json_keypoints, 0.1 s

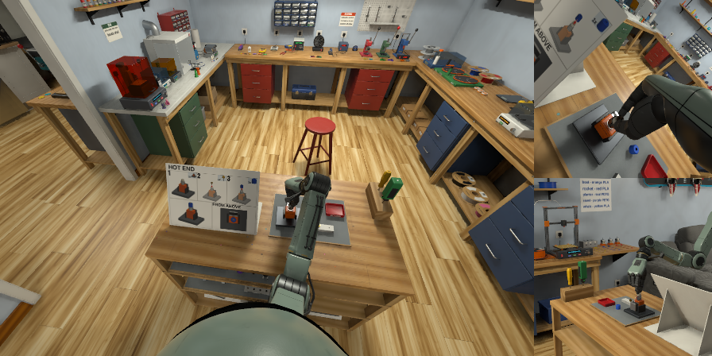R 657 -222 138, 0 -1 -100, 99 15 0, 2, tips 20 42 148, 21 72 150, 8 54 76, -13 52 68. Base. Camera 110 -15 865, 69 -12 -71, -17 -98 0
{"arm": {"points": [657.4, -221.3, 257.7, 646.0, -223.9, 137.7, 668.0, -220.6, 137.6], "thumb": [19.6, 41.7, 148.4], "index": [21.2, 72.0, 149.9], "middle": [8.1, 54.1, 75.9], "ring": [-13.3, 51.7, 67.9]}, "base": [0.0, 0.0, 0.000]}

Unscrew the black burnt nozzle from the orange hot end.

{"arm": {"points": [656.9, -222.2, 258.5, 648.0, -226.8, 138.5, 665.7, -217.6, 138.5], "thumb": [20.6, 52.7, 145.4], "index": [23.2, 61.0, 146.9], "middle": [8.1, 53.6, 78.0], "ring": [-13.4, 50.8, 69.6]}}
